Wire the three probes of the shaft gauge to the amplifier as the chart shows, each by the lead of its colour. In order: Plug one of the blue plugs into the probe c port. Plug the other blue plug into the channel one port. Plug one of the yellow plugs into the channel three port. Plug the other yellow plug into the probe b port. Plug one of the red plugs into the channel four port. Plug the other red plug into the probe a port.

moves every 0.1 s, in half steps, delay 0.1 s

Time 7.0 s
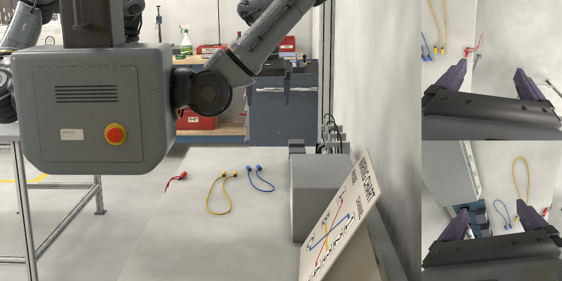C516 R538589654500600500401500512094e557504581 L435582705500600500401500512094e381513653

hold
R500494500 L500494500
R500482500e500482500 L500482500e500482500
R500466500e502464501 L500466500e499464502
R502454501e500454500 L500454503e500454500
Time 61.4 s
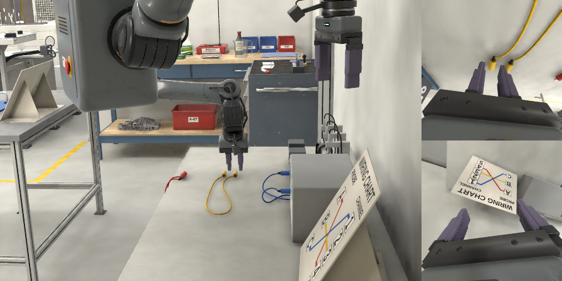C516 R561555536500600500464500593094e506470486 L516657721504593537401500512027e442583712

L498506507
L498508507
L500508506
L500510506
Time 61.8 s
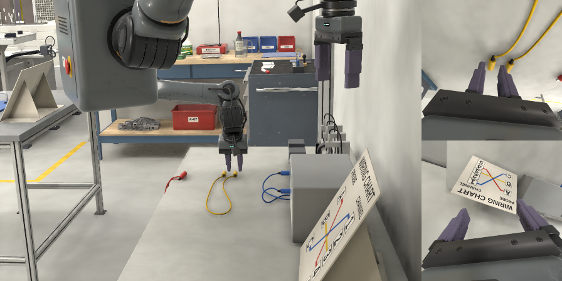C516 R561555536500600500464500593094e506470486 L516659723504593537401500512027e442583712

L501510504
L498510501
L500512500
L500512500
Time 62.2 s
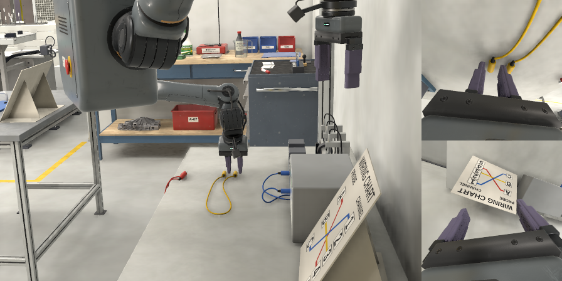C516 R561555536500600500464500593094e506470486 L516661723504593537401500512027e441584712

L500510500
L500510500
L500508500
L499506498
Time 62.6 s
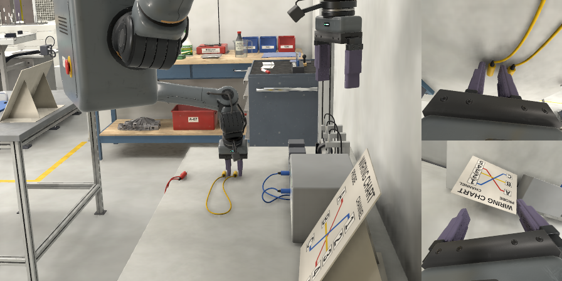C516 R561555536500600500464500593094e506470486 L516664723504593537401500511027e441584712

hold
hold
hold
L503500503
L504502505
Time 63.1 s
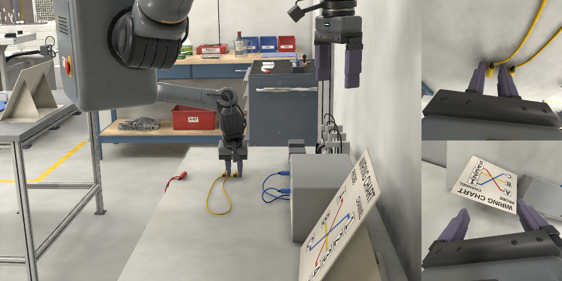C516 R561555536500600500464500593094e506470486 L516664724504593537401500512027e441584712

hold
L499500503
hold
L500500500
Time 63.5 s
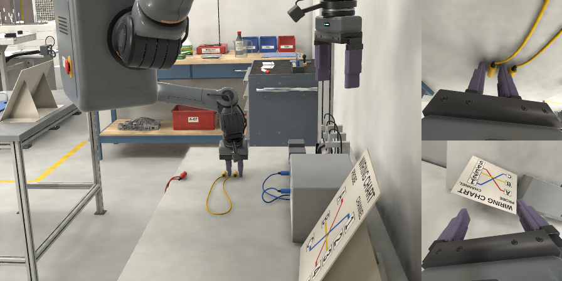C516 R561555536500600500464500593094e506470486 L516664724504593537401500512027e441584712

L500500500500500500473
L500500500
L500500500
hold
hold
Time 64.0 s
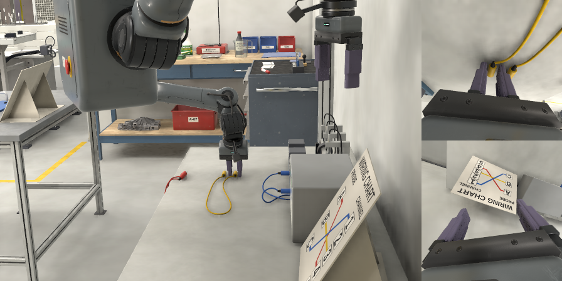C516 R561555536500600500464500593094e506470486 L516664724504593537401500512014e441584712

hold
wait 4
L499488498500504500500
L500474496500508500500
L503466492500514500500
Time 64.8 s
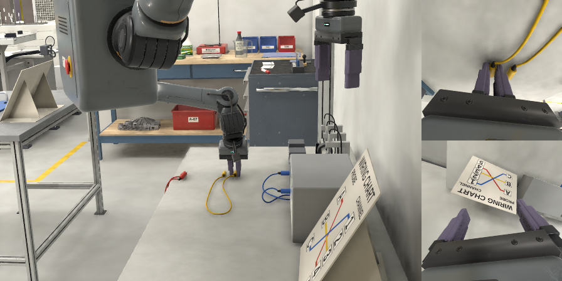C516 R561555536500600500464500593094e506470486 L516662724505593537401500514014e440583712

L504464488501520502500
L504470481501524502500
L504480477500528500500
L507486474500530500500
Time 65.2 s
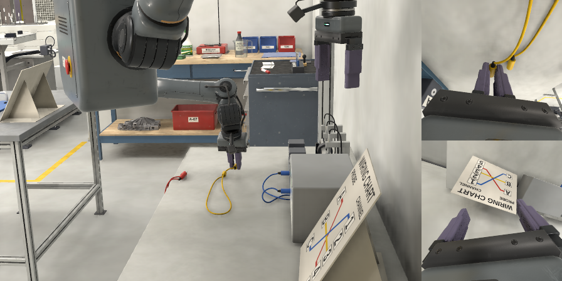C516 R561555536500600500464500593094e506470486 L517655720511593536404499530014e438581714

L508486471500530500500
L509486469500532500500
L508488467500532500500
L508488465498530501500
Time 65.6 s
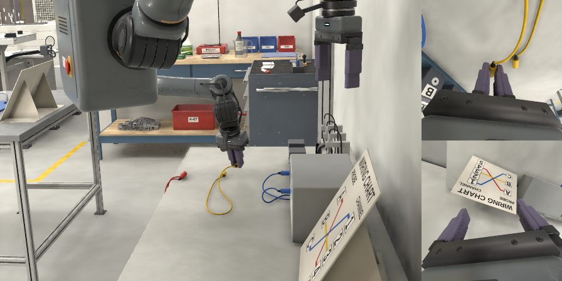C516 R561555536500600500464500593094e506470486 L519652714519593533414499552014e436580716

L507490463498530501500
L508490460500530500500
L509492456500530500500
L510494453499530498500e500494504
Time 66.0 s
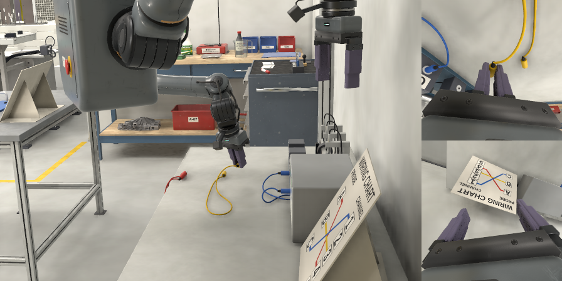C516 R561555536500600500464500593094e506470486 L521650705525593527429499570014e435580716

L508494454499530498500
L507494457500532500500
L506496455498532501500
L507498452498530501500
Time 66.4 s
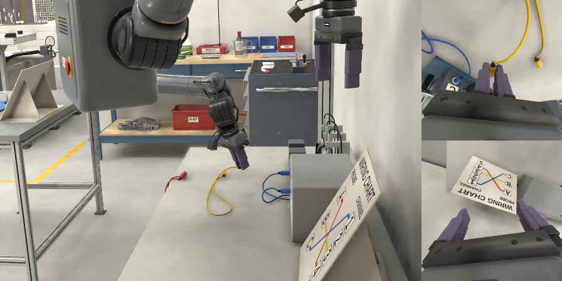C516 R561555536500600500464500593094e506471486 L523649695531593520448499585014e435579717

L507500452500530500500
L508502450500528500500
L508502448500524500500
L507500446500520500500
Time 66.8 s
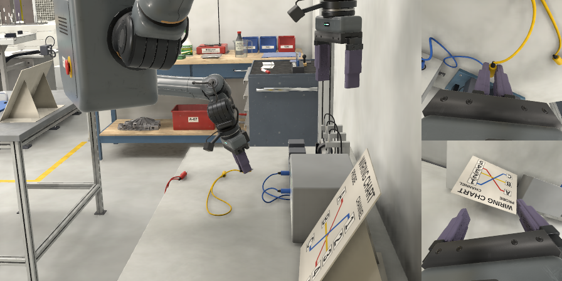C516 R561555536500600500464500593094e506470486 L524649684535593512467500595014e437581715

L504500445500518500500
L505500440500516500500
L504502438500516500500
L502502435498516501500
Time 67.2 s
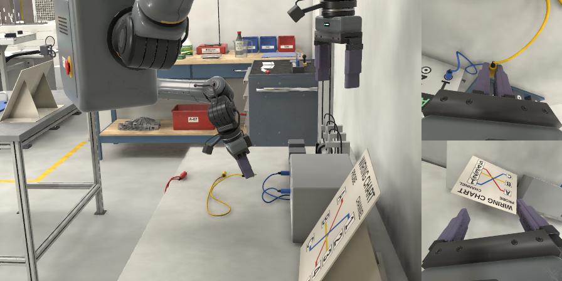C516 R561555536500600500464500593094e506470486 L525649671536593508481499598014e441584711

L502500435498514501500
L505500436500514500500
L508502437500516500500
L505502436500516500500e529510476
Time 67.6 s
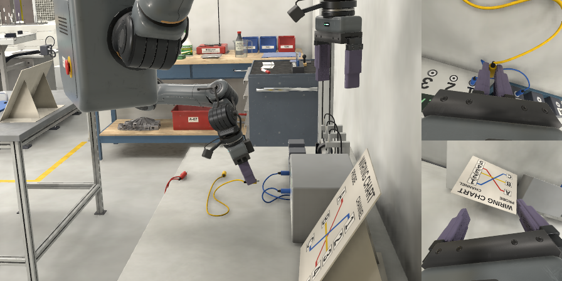C516 R561555536500600500464500593094e506470486 L526649657537593503492500600014e447589706

L504504434500516500500
L507504435500516500500
L510506438500516500500
L516508442500512500500
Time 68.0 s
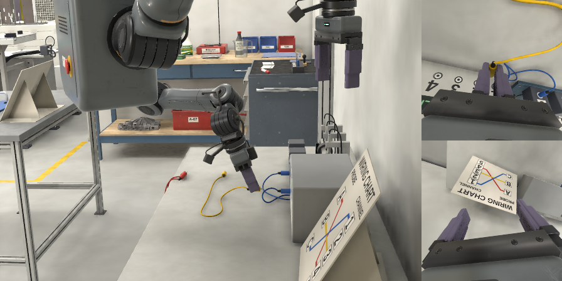C516 R561555536500600500464500593094e507470486 L528650642537593498505500600014e454591699

L522510442500506500500
L529516443500504500500
L534518450499504498500
L537512464499504498500
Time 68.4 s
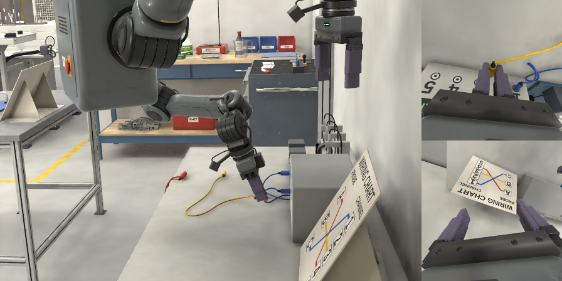C516 R561555536500600500464500593094e507470486 L534653630537593497510500599014e461594690

L537506479
L534504489
L526504494
L514500497
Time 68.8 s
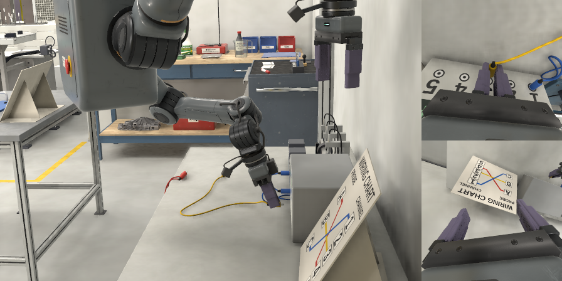C516 R561555536500600500464500593094e507470486 L542655626537593496511500599014e466594686

hold
hold
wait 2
L501500502
L503500501
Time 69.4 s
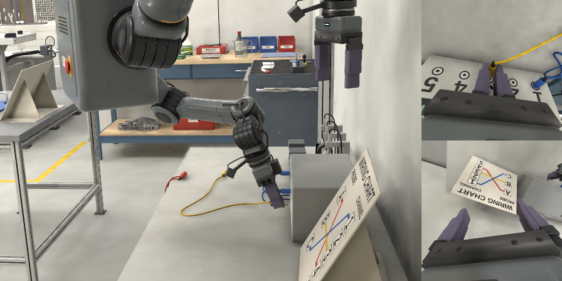C516 R561555536500600500464500593094e507470486 L543655625537593496511500599014e466593686

L504500500
L504500499
L504500499
L506500498
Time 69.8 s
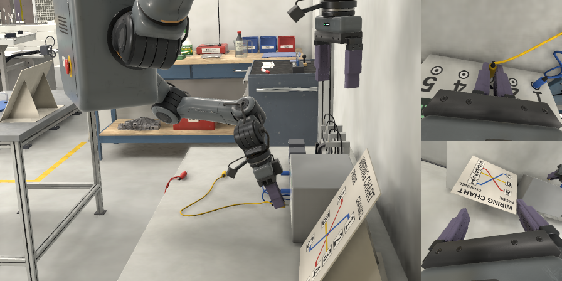C516 R561555536500600500464500593094e507470486 L543655625537593496511500599014e467593686

L506498500
L506498500
L504500499
L504500499
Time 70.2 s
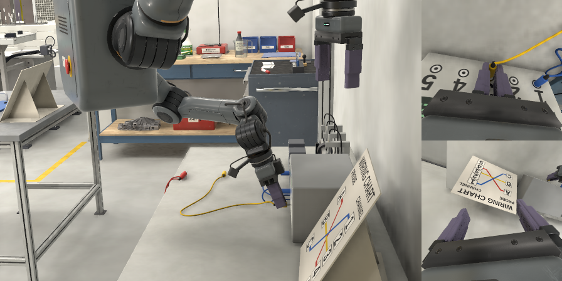C516 R561555536500600500464500593094e507470486 L545655625537593496511500599014e468593685

L506500500500500500500
L506500500
L506500500
L508500499
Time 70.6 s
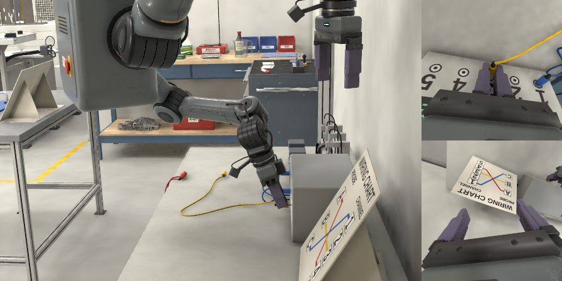C516 R561555536500600500464500593094e507470486 L545655625537593496512500599014e468593685

L508500499
L510500498
L510500498
L512500498
